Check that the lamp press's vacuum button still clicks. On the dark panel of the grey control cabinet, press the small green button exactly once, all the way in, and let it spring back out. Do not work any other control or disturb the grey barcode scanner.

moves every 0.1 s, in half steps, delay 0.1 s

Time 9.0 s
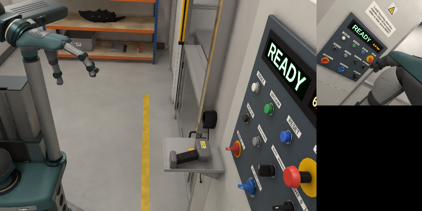C536 R455585391546588488583452470096t515488623i521606624m504606625e344614422

hold
Rt507504501i500503499m500501500
Rt537527501i501509496m500509499
Rt558557487i503525486m500522495
Rt550581466i505530479m500538482
Rt509587453i504527478m500535479
Rt485561464i503516485m500519487
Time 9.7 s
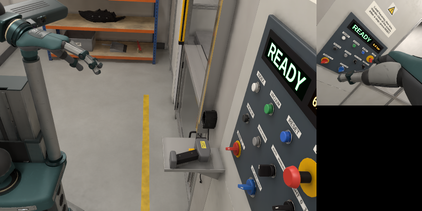C536 R455585391546588488583452470082t565525619i523622617m504623622e344614422

Rt480532480i501506494m500507494
Rt488511494i501503497m501499501
Rt494499504i501491508m501469518
Rt492489513i502485513m501415512
Rt484482516i502473518m501397469
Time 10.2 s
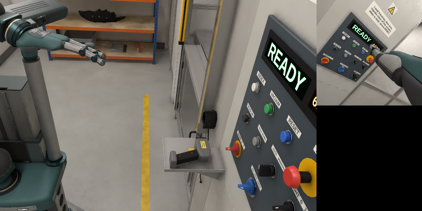C536 R455585391546588488583452470025t558601577i527639602m505642612e344614422

Rt478482512m501428441
Ri501486507
Rt490494502i500494503m500498479
Rt497497501m500500494
Rt500498501m500501497
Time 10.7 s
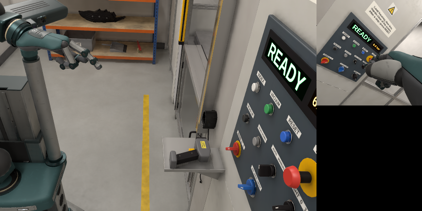C536 R455585391546588488583452470000t534581594i529612620m506540568e344614422

R502502500t500498500
R508504500500500498500t500499500
R516506500501500496500
R523508497501500494500
R532512495500500490500
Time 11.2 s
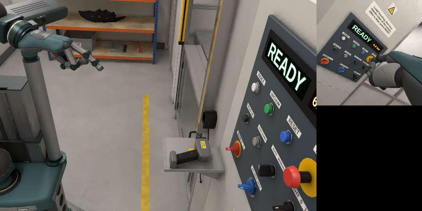C536 R456585391547587488582452470000t533578594i529610622m506541564e344614422

R538514495501500488500
R547518493501500486500
R555524493502500484500
R563528492502500482500
R567526495503500480500
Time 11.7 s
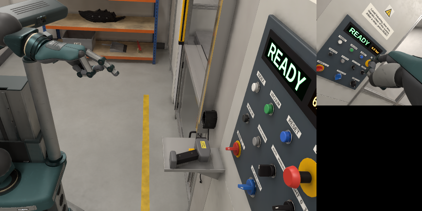C536 R468589389556582489576443469000t533578594i529610622m506541564e345613421

R571526494503500478500
R578530494504500476500
R587534490504500476500
R592534487504500476500
R595532488506498475500
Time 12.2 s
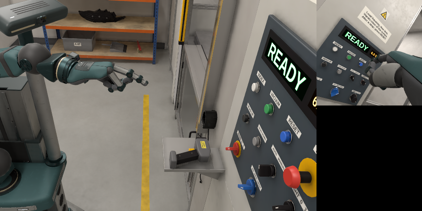C536 R488596387571570492565431468000t533578594i529610622m506541564e351612419

R597530490506498475500
R596532492504498474500
R594534492505498472500
R593532491505496472500
R594530494506496475500
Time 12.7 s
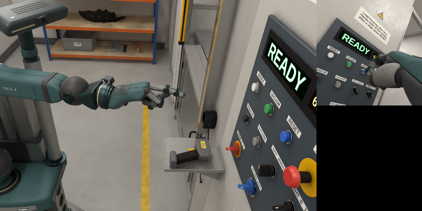C536 R510603385583556496551421465000t533578594i529610622m506541564e369612415

R592526493506496475500
R587522490506496475500
R582516491504496476500
R579512494503496478500
R575508497505496479500
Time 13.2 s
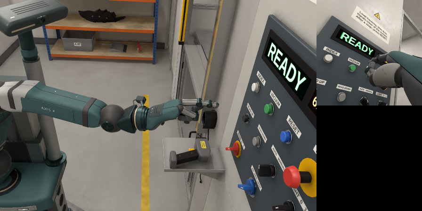C536 R534609383593537501534414462000t533578594i529610622m506541564e391618410

R570508498505496481500
R562506498504496482500
R554506498502496484500
R543504500501496486500
R535504500502498490500
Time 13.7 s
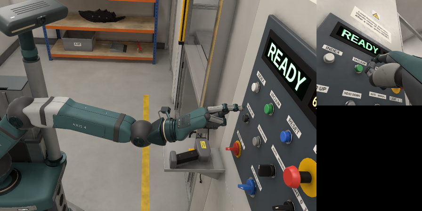C536 R554611383598520506520410460000t533578594i529610622m506541564e410629406

R525502500502498492500
R515502499501498494500
R506502501
R502500500
hold
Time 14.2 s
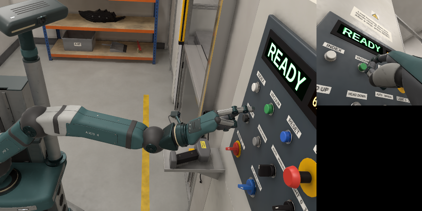C536 R560612383599514508516410459000t533578594i529610622m506541564e417635405

hold
R500498500
R504498501
R508496500
R513498499
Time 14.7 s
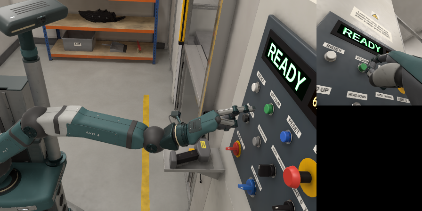C536 R560612383599514508516410460000t533578594i529610622m506541564e418636405

R513496499
R515498497499500498500
R517498498
R517500498
R513500499500500500500
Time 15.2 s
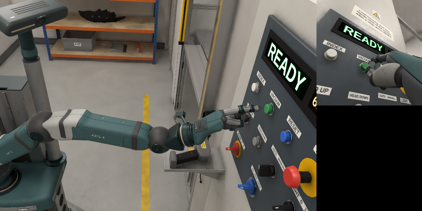C536 R564611383599513508515410460000t533578594i529610622m506541564e422640404

R508500500
R506500499
R506500499
R506498499
R504498499
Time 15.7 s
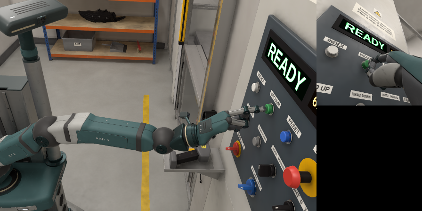C536 R567611383599513508515410460000t533578594i529610622m506541564e425644404

R504500499
R506502499
R508502502
R506500501498500501500
R506500501
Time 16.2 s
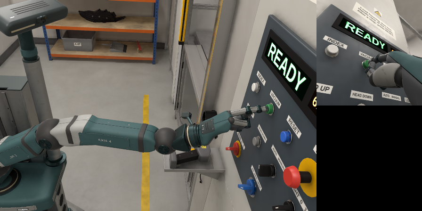C536 R568611383599513508515409460000t533578594i529610621m506541564e427646403

Ri500499500
R506500501
hold
hold
hold
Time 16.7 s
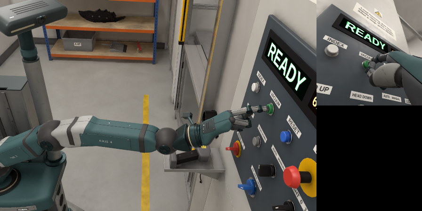C536 R569611382599512507514409461000t533578594i529609621m506541564e428647403

R506502501
R508502502
Ri500501499
hold
hold
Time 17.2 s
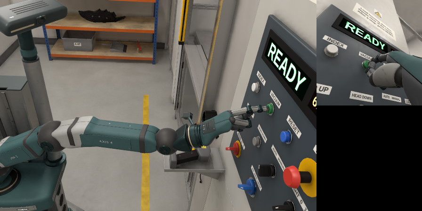C536 R569611382599512507514409461000t533578594i529609621m506541564e428648403

Ri500502500
hold
Ri499502500
R501502504i499501500
R497502503
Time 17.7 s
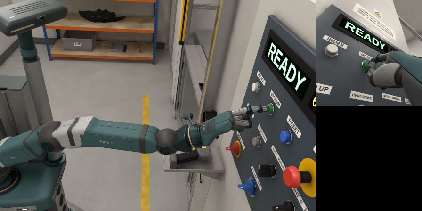C536 R569611382599512507514409461000t533578594i529610621m506541564e428648403

R491500502501500502500
R484500500i499499501
R473500500503500503500
R461498501i500499500
R450496503504500501500
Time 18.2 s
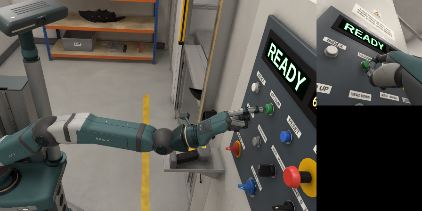C536 R566611382599513508515409460000t533578594i528611622m506541564e423642404

R442496503504500501500
R436496501504500501500
R434498501504500501500
R438500500504500501500
R442500501504500501500
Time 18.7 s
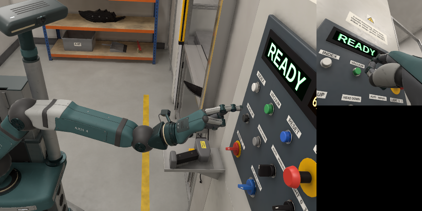C536 R551611383599512508515411457000t533578594i528610621m506541564e408628406

R450500503504500501500
R460500505503500503500
R470500503
R481500502502500500500
R492500500
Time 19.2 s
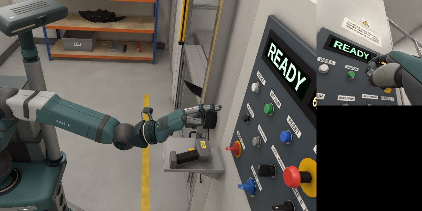C536 R538611383599513508515412455000t533578594i528610621m506541564e397621408

hold
hold
hold
Rt500494507i499500501m500499504
Rt497473524i497498502m500499521
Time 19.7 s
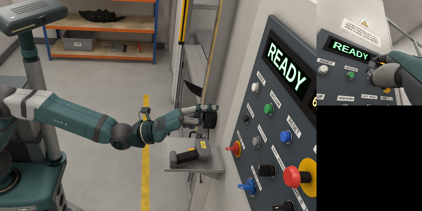C536 R537611383599513509515412454000t533578594i528610621m506541564e396620408

Rt491444531i495497502m499522550
Rt487429522i494496502m499554555
Rt486437507m499564537
Rt490460497m499546511
Rt494480496m500521500
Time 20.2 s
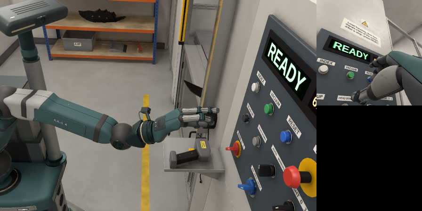C536 R538611383599513509515412454058t523517627i522607623m504573622e396620408

Rt498492498m500507499
hold
hold
hold
hold
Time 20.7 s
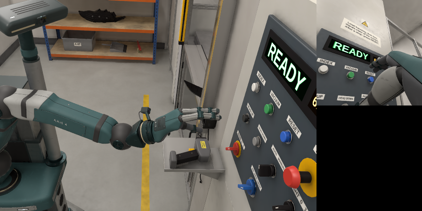C536 R538611383599513509515412454096t515488623i521606624m504606626e396620408

hold
hold
hold
hold
hold
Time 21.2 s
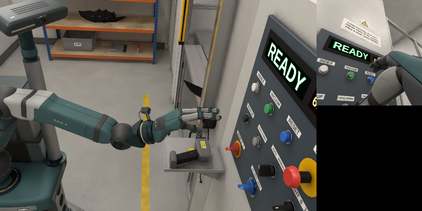C536 R538611383599513509515412454096t515488623i521606624m504606625e396620408

done
